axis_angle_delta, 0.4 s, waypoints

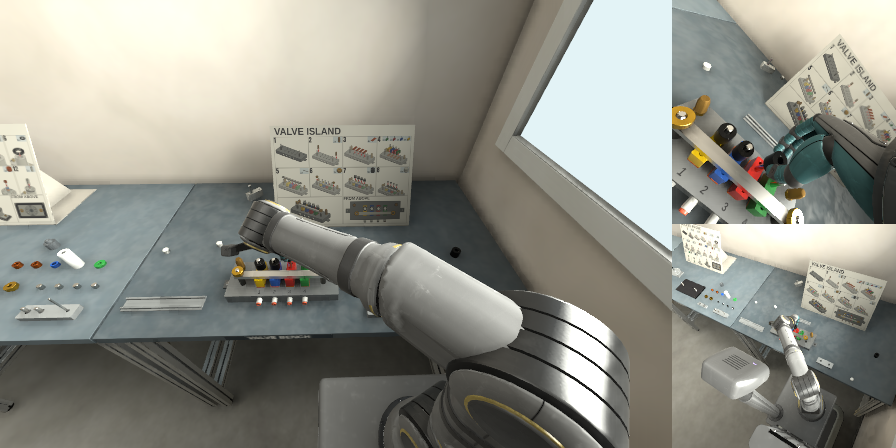R 383 259 115, 1 0 -100, 100 -1 1, 16, tips 13 23 104, 18 51 105, 4 53 105. Base. Camera 21 157 550, 72 -2 -69, -3 -100 0

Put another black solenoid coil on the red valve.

position: 0.2 0.0 -0.7; gripper: 0.1; thumb: 0.0 0.8 -0.2; index: 0.0 -0.4 -0.1; middle: 0.0 -0.4 -0.2
base: 0.0 0.0 0.0
